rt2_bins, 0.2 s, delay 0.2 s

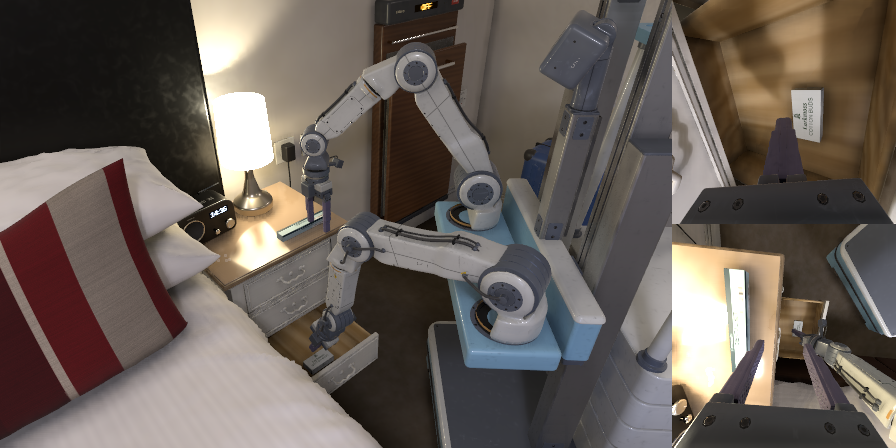R 686 -209 442, 1 0 -100, -71 70 -1, 57. L 708 -106 57, 34 -34 -88, -61 62 -48, 0. Camera 551 867 1155, 7 -83 -55, -100 -7 -2

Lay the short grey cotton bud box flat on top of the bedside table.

0 125 144 98 128 128 128 67 117 155 148 118 118 128 255
